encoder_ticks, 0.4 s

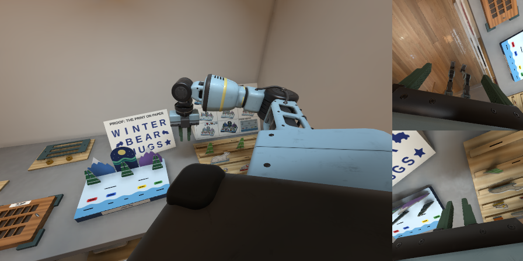R joints 91 88 -67 106 91 -94 74, 388 -514 157, 1 1 -100, -82 -57 -1, 20. L joints 120 25 -69 87 -82 115 -114, 493 125 331, 0 0 -100, 0 -100 0, 110. Torso joints 462. Base. Head -63 34. Camera 118 -79 538, 37 -74 -56, -89 -45 0
3088,3047,1285,3256,3085,976,2887,20,3408,2327,1259,3033,1119,3355,746,110,462,0,0,2048,1326,2435

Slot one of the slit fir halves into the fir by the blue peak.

3054,3124,1287,3253,3102,1012,3222,20,3408,2327,1259,3033,1119,3356,746,110,462,0,0,2048,1327,2435
